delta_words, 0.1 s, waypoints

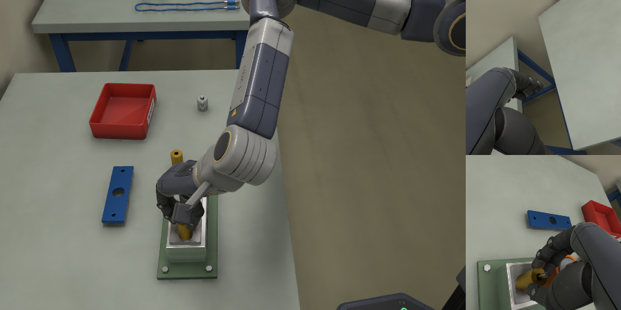R -91 642 479, 0 100 0, -83 0 56, 16, tips 17 29 124, 24 60 125, 6 60 124, -10 43 56, -22 41 51. L 115 485 77, 0 100 0, 98 0 18, 96, tips 15 12 123, 21 -106 124, 4 -106 125, -13 -107 122, -28 -104 102. Base. Camera 760, -1 71 70, 100 1 0

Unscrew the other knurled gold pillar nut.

R left 1 away 2 tipaway 0 close 15t501529489i497487495m499489495r500501500l501499501 L up 1 away 1 tipaway 0 B500500500
